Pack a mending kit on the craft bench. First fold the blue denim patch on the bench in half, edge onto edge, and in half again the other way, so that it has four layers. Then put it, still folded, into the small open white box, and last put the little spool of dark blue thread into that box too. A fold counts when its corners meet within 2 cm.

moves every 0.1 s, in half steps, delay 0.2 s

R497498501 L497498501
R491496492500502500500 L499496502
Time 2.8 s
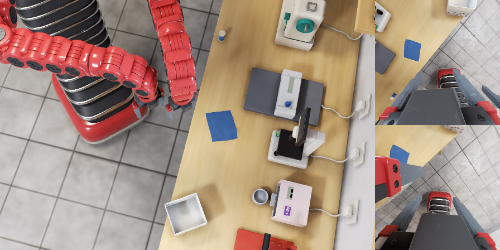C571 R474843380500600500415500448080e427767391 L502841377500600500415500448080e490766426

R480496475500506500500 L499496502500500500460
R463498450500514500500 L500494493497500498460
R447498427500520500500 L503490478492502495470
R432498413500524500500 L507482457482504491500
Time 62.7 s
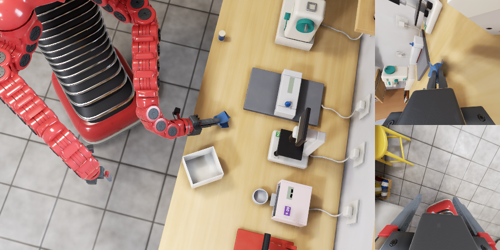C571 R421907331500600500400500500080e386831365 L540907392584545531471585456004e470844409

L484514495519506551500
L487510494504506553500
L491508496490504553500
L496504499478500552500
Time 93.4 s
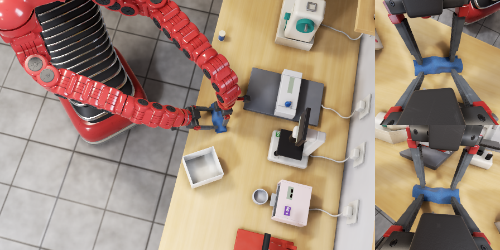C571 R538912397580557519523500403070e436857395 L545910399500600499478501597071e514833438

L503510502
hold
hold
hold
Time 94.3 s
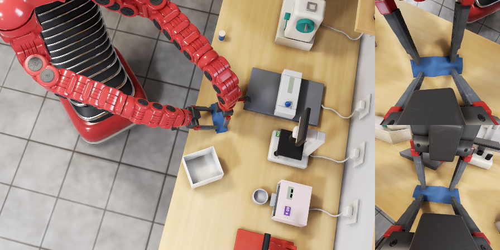C571 R538912397580557519523500403070e436857395 L546914400500600500477500597071e515834438

L497482501500500500490
L496476499500500500490
L494474501500500500490
L494480501500500500460
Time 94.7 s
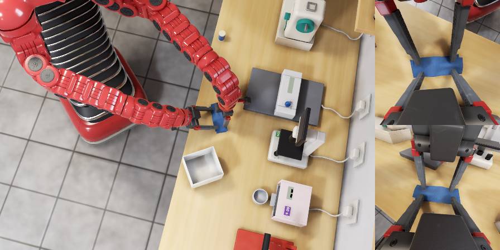C571 R538912397580557519523500403070e436857395 L546914400500600500478500598071e515834437

L494488501500500500460
L496496499500500500468
L496502499
L497506501
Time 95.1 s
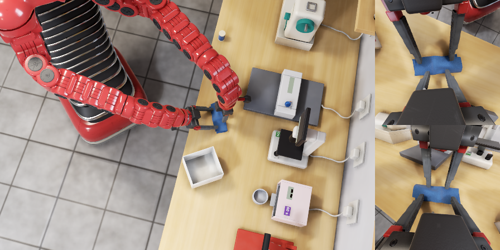C571 R538912397580557519523500403070e436857395 L546910400500600500478500598032e514832437

L499510502
L501514503
L501514503
L501510503
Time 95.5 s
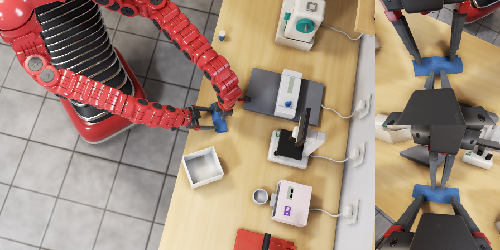C571 R538912397580557519523500403070e436857395 L545911399500600500478500598014e514833437

hold
hold
hold
hold
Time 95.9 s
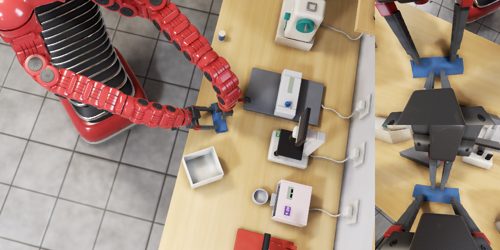C571 R538912397580557519523500403070e436857395 L546913400500600500478500598014e515834437

L499500502498498499500
L500504500
hold
L498504499500500500512
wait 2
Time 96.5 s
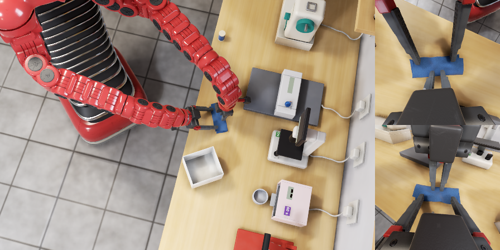C571 R538912397580557519523500403070e436857395 L546914400500600500477500597014e515834437

hold
L497500501500500500514
hold
L496502502
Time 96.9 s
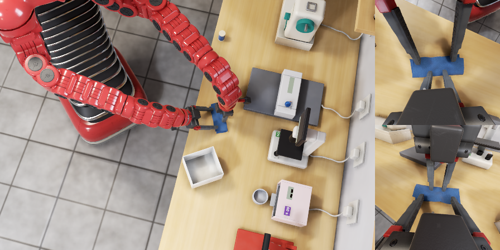C571 R538912397580557519523500403070e436857395 L546914400500600500477500597026e515835437

hold
L496502502500500500515
hold
hold
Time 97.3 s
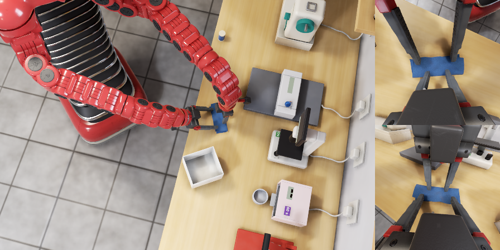C571 R538912397580557519523500403070e436857395 L546914400500600500477500597039e515834437

hold
L498500503500500500514
hold
L499502502
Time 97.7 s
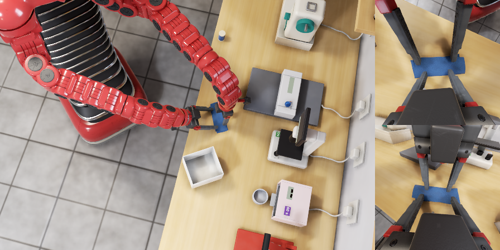C571 R538912397580557519523500403070e436857395 L546914399500600500477500597061e515835437

hold
L499502502500500500511
hold
hold
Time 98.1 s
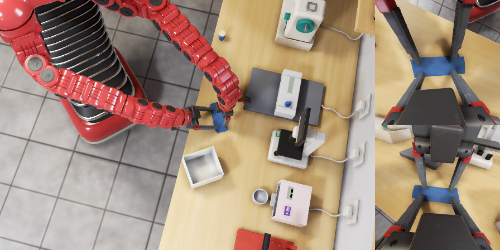C571 R538912397580557519523500403070e436857395 L546914400500600500477500597074e515835437

hold
L497492501
R497500501 L496482502
R497492501501500503500 L494468501
R496484499499498504500 L490456501500500500490
R485474497 L487448498500500500490
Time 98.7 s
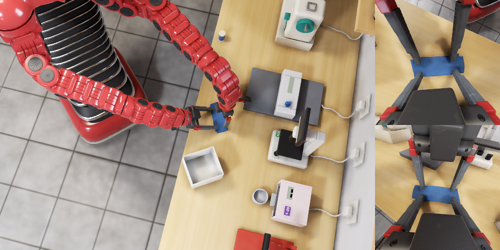C571 R538912397580557519523500403070e436857395 L546914400500600500477500597078e515834437

R471468493 L482448498500500500460
R454468489 L482458498500500500464
R448472488 L479468499
R450478489 L482480498
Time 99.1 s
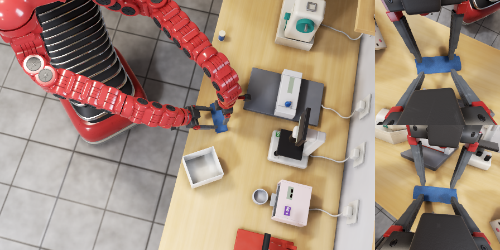C571 R536909397579559519523500403070e435853394 L545906399500600500477501597068e514830438

R461484491 L488486500
R474490495
hold
R496496502
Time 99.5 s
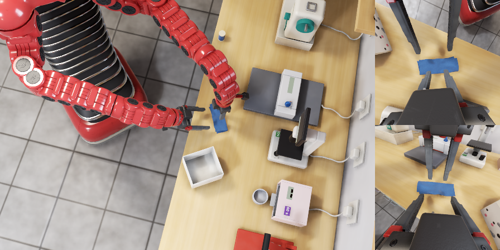C571 R528906395578559519523500403070e427849391 L542902399500600500477500597032e513829439

hold
hold
L493512500
R497496501 L490528501501500498500
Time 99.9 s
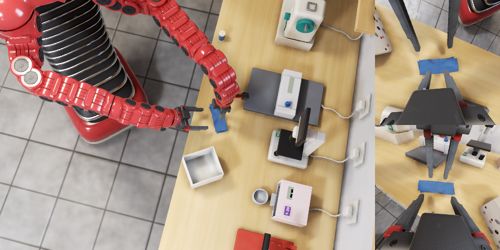C571 R527905394578559519524500403070e426849391 L542901399500600500478500597032e513829439

L488544500
L490548501
L492546502500498500500
L494540501
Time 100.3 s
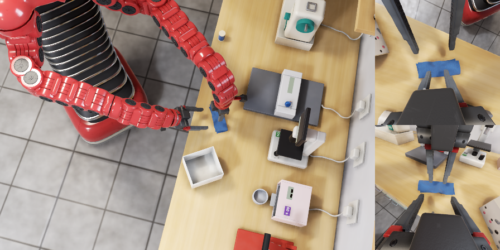C571 R526905394578559519524500403070e426849391 L541907398500600500478500597032e512831438

L497524501
hold
hold
hold
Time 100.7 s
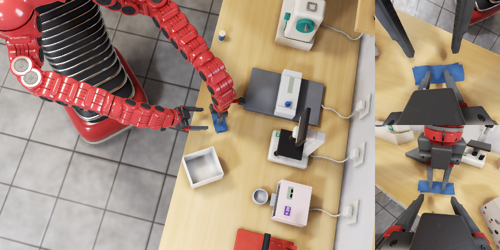C571 R527905394578559519524500403070e426849391 L541914398500600500477500597032e512834438

L496498502
L496500502
L496502502
L497504501
L497504501500500500492
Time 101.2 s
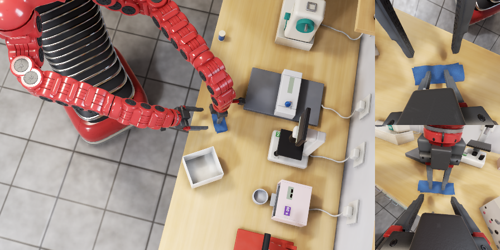C571 R527905394578559519524500403070e426849391 L541914399500600500477500597032e512835438

L497506498
L498504496
L499504494
L498502492500500500490
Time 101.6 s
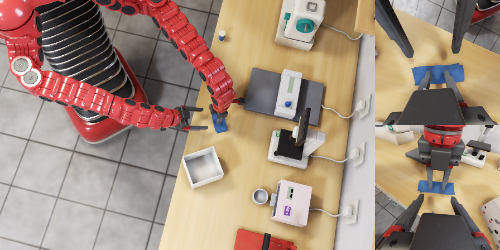C571 R526905394578559519524500403070e426849391 L541914398500600500477500597029e512835438

L498504492498500499490
L499504494498500499497
L499502494
hold
